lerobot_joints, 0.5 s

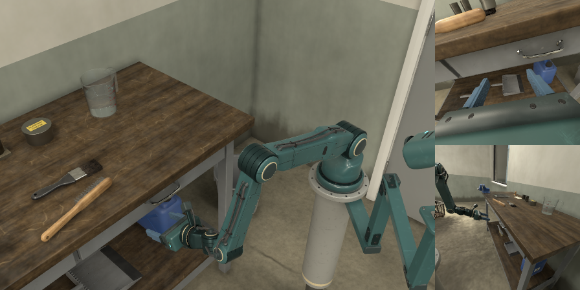R joints -37 69 98 67 -3 74, 536 77 78, 66 -65 -37, -70 -71 0, 80. Camera 411 976 1083, -4 -78 -62, -100 5 0
{"j1.pos": -36.6, "j2.pos": 68.7, "j3.pos": 97.9, "j4.pos": 67.1, "j5.pos": -3.0, "j6.pos": 74.2, "grip.pos": 73}

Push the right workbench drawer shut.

{"done": true}
